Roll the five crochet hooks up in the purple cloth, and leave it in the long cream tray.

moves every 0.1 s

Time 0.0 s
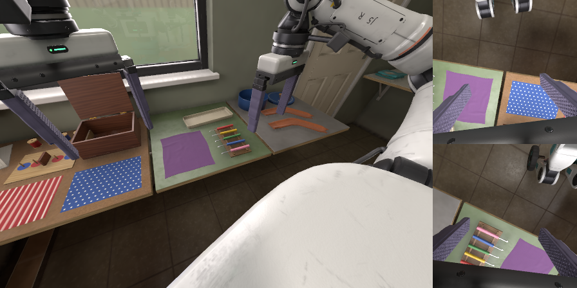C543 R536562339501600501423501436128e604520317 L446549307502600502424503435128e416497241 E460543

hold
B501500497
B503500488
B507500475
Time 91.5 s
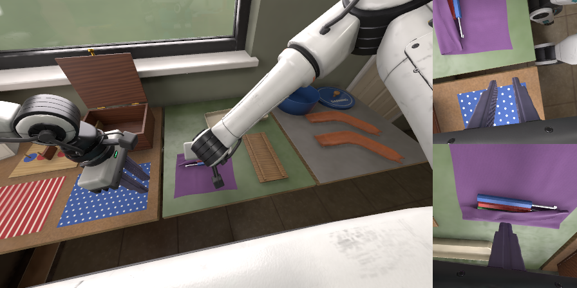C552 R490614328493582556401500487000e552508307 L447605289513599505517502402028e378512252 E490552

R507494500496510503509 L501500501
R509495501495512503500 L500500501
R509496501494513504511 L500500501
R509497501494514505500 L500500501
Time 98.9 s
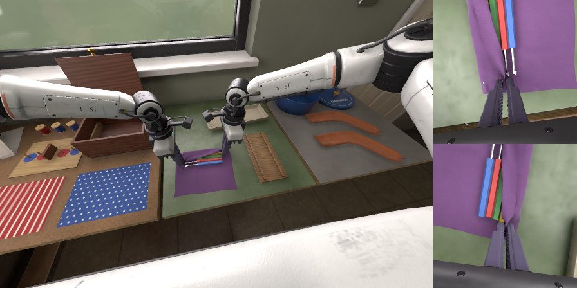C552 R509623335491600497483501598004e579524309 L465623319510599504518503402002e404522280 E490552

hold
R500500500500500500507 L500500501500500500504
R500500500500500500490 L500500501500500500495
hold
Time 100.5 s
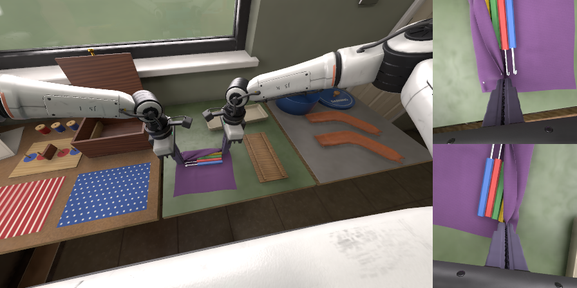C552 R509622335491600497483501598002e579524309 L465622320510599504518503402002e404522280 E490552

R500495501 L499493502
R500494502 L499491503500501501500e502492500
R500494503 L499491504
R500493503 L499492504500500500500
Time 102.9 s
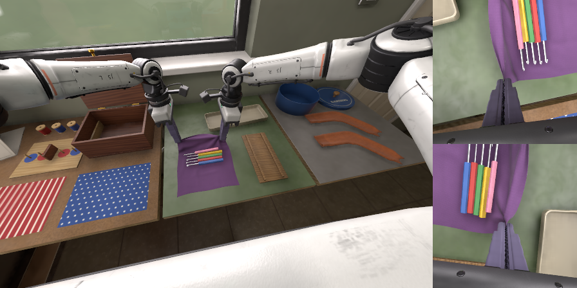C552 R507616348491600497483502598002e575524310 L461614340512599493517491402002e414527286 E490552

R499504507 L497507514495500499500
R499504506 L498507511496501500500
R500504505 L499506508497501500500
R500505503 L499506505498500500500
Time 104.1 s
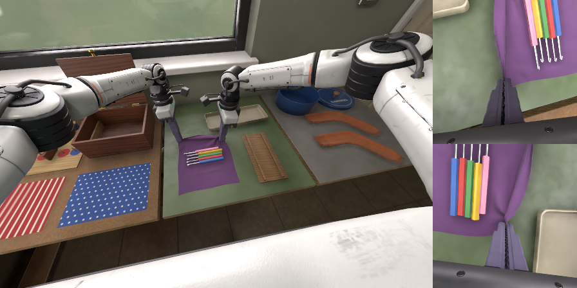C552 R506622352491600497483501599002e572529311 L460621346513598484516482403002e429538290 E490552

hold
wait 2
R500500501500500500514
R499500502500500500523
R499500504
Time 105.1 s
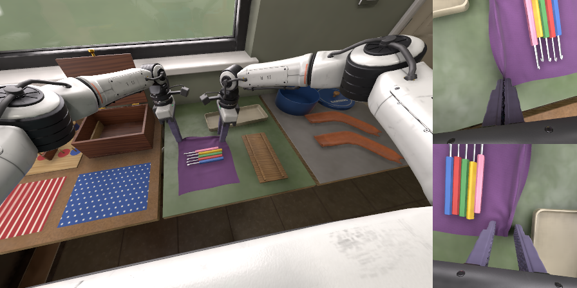C552 R506622354491600497483502598034e570530311 L460621346513598484516483403002e429538290 E490552

hold
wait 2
R500497500 L500500500499500500500
R500493500500500501503
R500488499
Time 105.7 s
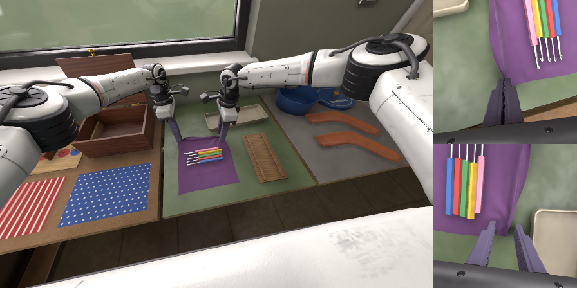C552 R505621354490599497482501598034e571529311 L460621346513598484516482403002e430539290 E490552

R500485499500500500505
R500484499
R500485499
R500489499
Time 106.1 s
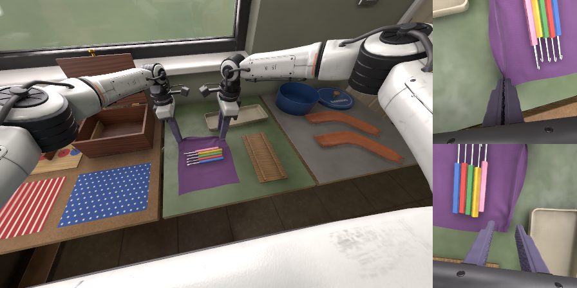C552 R505614354490599497483501598039e572526311 L460621346513598484516482403002e430539290 E490552

R500492499
R500496500
hold
hold
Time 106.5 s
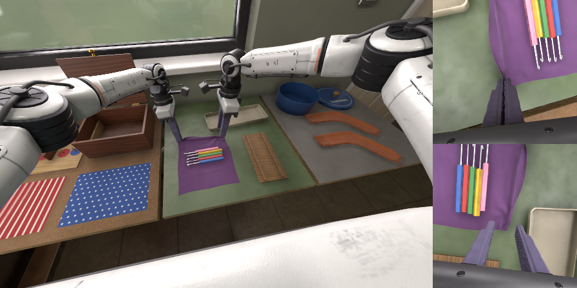C552 R506612354490599497483501598039e572525311 L460621346513598484516482403002e430539290 E490552

hold
R499500497500500499505
R497500493501500499514
R493500488501500498500
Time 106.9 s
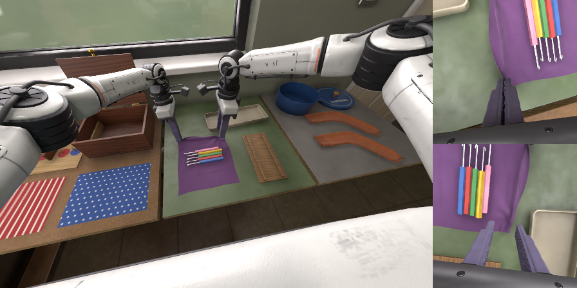C552 R505612351491600498483501598039e572524311 L460621346513598484516482403002e430539290 E490552

R491500484500499497524
R489501481500499496500e489491499
R489501480501499496510
R489501479501499496500 L500500500
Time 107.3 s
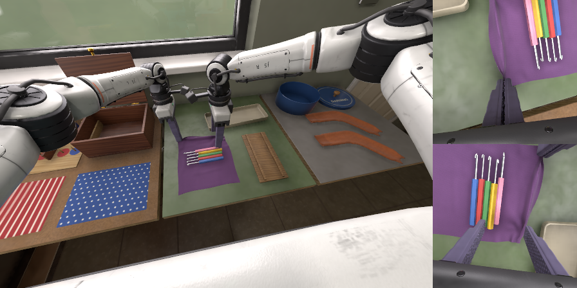C552 R500612344497600499481501598072e568520310 L460621346513598484516482403002e430538290 E490552

R490502479500499497504
R491503482500499498500
R493503485500500498500
R494505488500500499500
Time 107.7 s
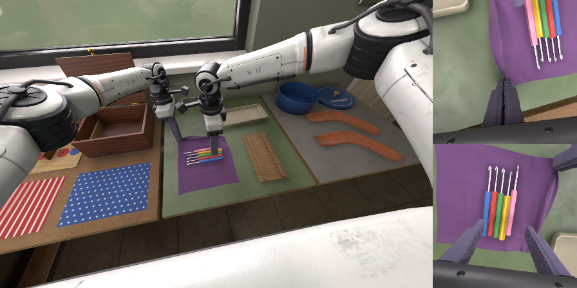C552 R496613335501600499480501598076e563519310 L460621346513598484516482403002e430538290 E490552

R495506490
R497508491
R497510493
R498511495
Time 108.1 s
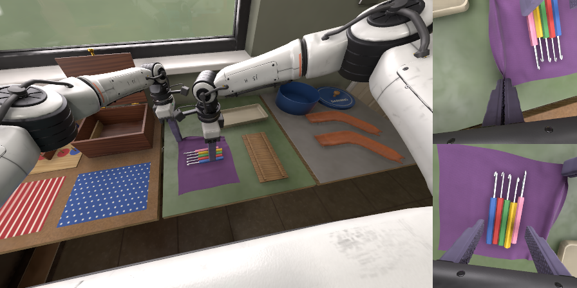C552 R494616332501600499480501598076e562520311 L460621346513598484516482403002e430539290 E490552

R499510496
R499509498
R499509499
R500508500
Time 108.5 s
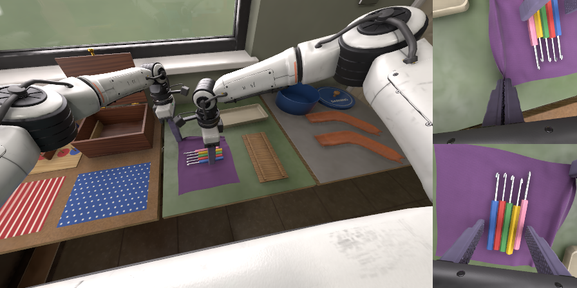C552 R494621331501600499480501598076e561522311 L460621346513598484516482403002e430538290 E490552

R500508500
R500506500
R500504500
hold
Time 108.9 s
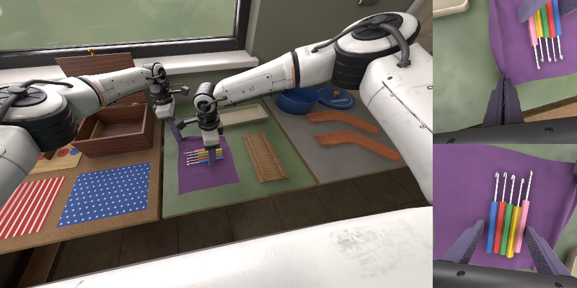C552 R494623331501600499480501598076e561524311 L460621346513598484516482403002e430538290 E490552

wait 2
R500499501500500500497
hold
R500499501
R500498501
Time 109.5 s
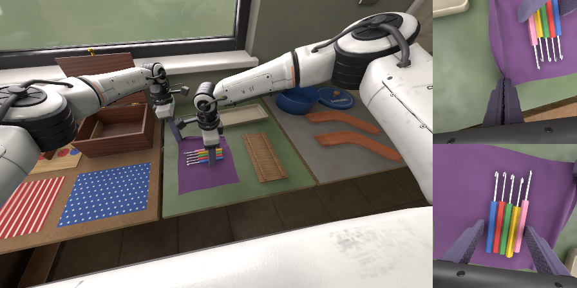C552 R494623331501600499480501598076e561524311 L460621346513598484516482403002e430538290 E490552

hold
R499499501500500500497
R499500502
R499500502500500499497
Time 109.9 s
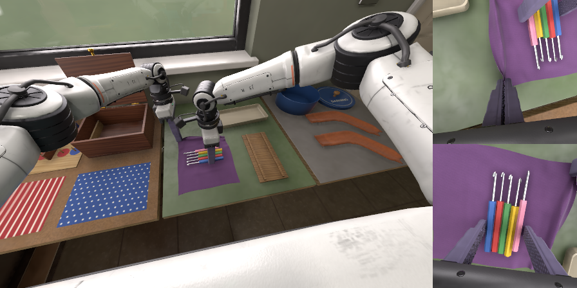C552 R494623332501600499480501598070e560524311 L460621346513598484516482403002e430538290 E490552

R500500502
R500500503500500500497
R500501503
R500500503500500500497
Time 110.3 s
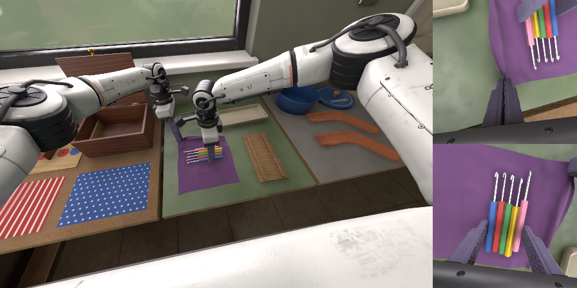C552 R494623333501600499480501598064e560524311 L460621346513598484516482403002e430539290 E490552

R499500503
R499500502500500500497
R500501502
R500501503
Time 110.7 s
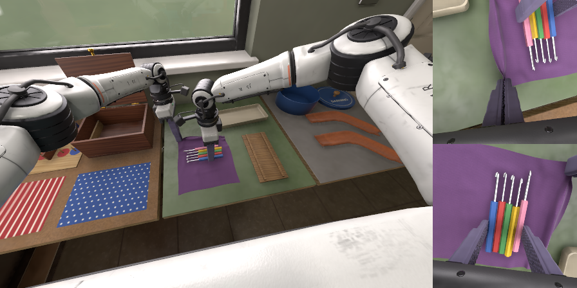C552 R493623334501600499480501598062e559524311 L460621346513598484516482403002e430539290 E490552

hold
R500500502
hold
hold
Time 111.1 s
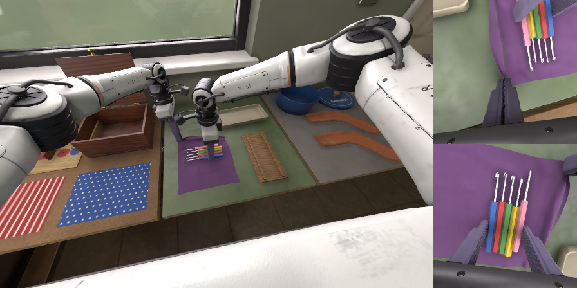C552 R493623335501600499480501598062e559525311 L460621346513598484516482403002e430539290 E490552

hold
hold
hold
hold
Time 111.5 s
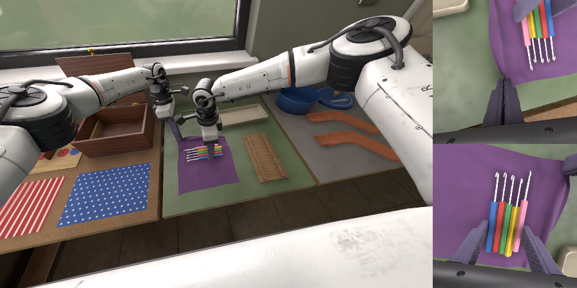C552 R493623335501600499480501598062e559525311 L460621346513598484516482403002e430539290 E490552

hold
hold
hold
hold
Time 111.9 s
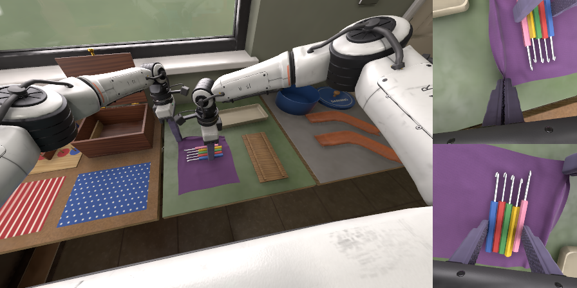C552 R493623335501600499480501598062e559525311 L460621346513598484516482403002e430539290 E490552

hold
hold
hold
hold
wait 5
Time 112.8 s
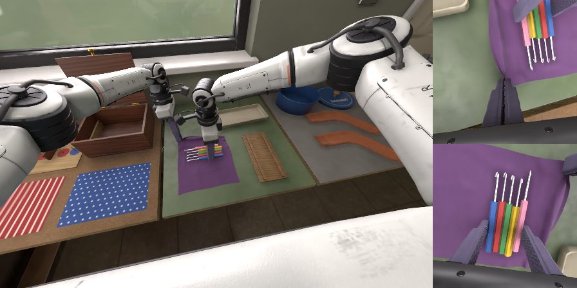C552 R493623335501600499480501598062e559525311 L460621346513598484516482403002e430539290 E490552

hold
hold
hold
hold
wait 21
